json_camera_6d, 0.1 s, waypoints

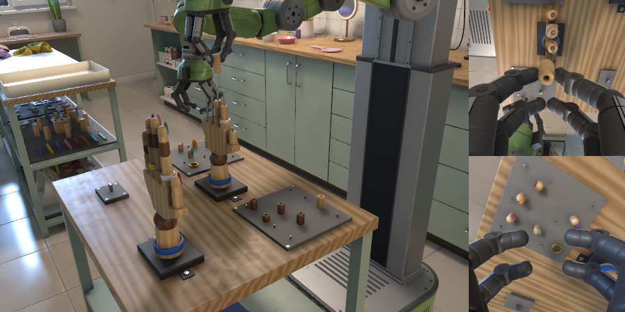R -101 -124 1154, 4 91 41, 89 15 -42, 33, tips 18 -24 131, 18 24 130, -18 24 130, -18 -24 130. L -51 -223 913, 6 91 40, -82 27 -51, 13, tips 19 14 147, 18 -15 147, -18 -8 144, -18 8 144. Base. Camera 1269, -5 -91 -40
{"right": {"position": [-0.101, -0.124, 1.154], "rotation": [0.445, -0.382, 0.810, 0.894, 0.145, -0.423], "gripper": 0.033, "thumb": [0.018, -0.024, 0.131], "index": [0.018, 0.024, 0.130], "middle": [-0.018, 0.024, 0.130], "ring": [-0.018, -0.024, 0.130]}, "left": {"position": [-0.051, -0.223, 0.913], "rotation": [0.572, 0.301, -0.763, -0.818, 0.273, -0.506], "gripper": 0.013, "thumb": [0.019, 0.014, 0.147], "index": [0.018, -0.015, 0.147], "middle": [-0.018, -0.008, 0.144], "ring": [-0.018, 0.008, 0.144]}, "base": [0.000, 0.000, 0.000]}

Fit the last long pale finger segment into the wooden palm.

{"right": {"position": [-0.100, -0.125, 1.153], "rotation": [0.457, -0.375, 0.807, 0.888, 0.145, -0.436], "gripper": 0.033, "thumb": [0.018, -0.025, 0.131], "index": [0.018, 0.024, 0.131], "middle": [-0.018, 0.024, 0.130], "ring": [-0.018, -0.023, 0.130]}, "left": {"position": [-0.066, -0.227, 0.920], "rotation": [0.556, 0.313, -0.770, -0.830, 0.260, -0.494], "gripper": 0.000, "thumb": [0.019, 0.008, 0.145], "index": [0.018, -0.007, 0.144], "middle": [-0.018, -0.008, 0.144], "ring": [-0.018, 0.008, 0.144]}, "base": [0.000, 0.000, 0.000]}
